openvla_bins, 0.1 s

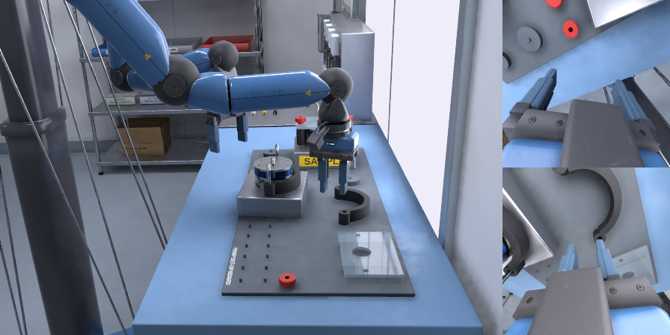R 180 42 1159, 5 93 37, 92 10 -38, 33. L -58 -67 1387, 5 93 37, -67 30 -68, 94. Base. Camera 560, -5 -93 -37

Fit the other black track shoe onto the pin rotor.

130 136 128 128 131 130 89 128 128 128 128 128 128 255 128 128 128
